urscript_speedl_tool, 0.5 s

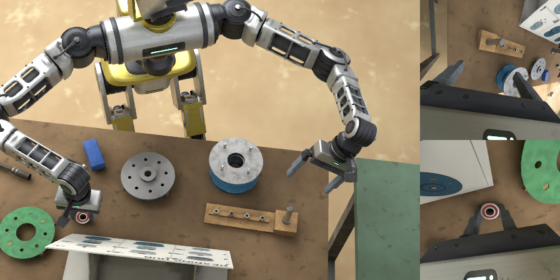R -250 1650 788, 0 100 0, -99 0 11, 39. L 347 1523 846, -45 88 -18, -89 -43 14, 110. Base. Camera 2466, 5 84 53, 100 -6 0

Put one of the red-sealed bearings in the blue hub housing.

speedl(in_tool([0.000, 0.000, 0.000, 0.00, 0.00, 0.00]), a=5) # right
rq_move(188) # right
speedl(in_tool([0.069, 0.052, 0.005, 0.49, -0.33, 0.03]), a=5) # left
rq_move(0) # left
set_base([0.000, 0.000, 0.000])
